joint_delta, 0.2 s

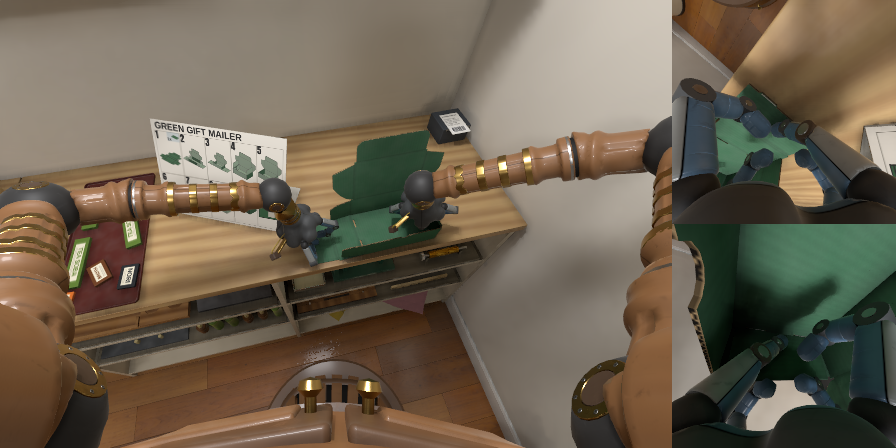R joints 42 88 -128 112 46 -71 96, 647 -270 37, 35 -28 -89, 92 -7 39, 20, tips 0 -5 181, 35 0 133, -1 34 131, -33 4 125. L joints 48 70 -117 113 60 -60 0, 551 84 5, 8 -26 -96, -27 92 -27, 1, tips 0 -13 168, 34 0 132, 0 -34 133, -34 0 132. Torso joints 442. Base. Head 1 57. Camera 99 3 823, 54 1 -84, 2 -100 0

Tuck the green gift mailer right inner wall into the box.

R508493490490485518501485t500504498i500499500m500500501r495494512 L492497493488499492503550t500549523i500500500m500499501r500500500 T498 B500500500
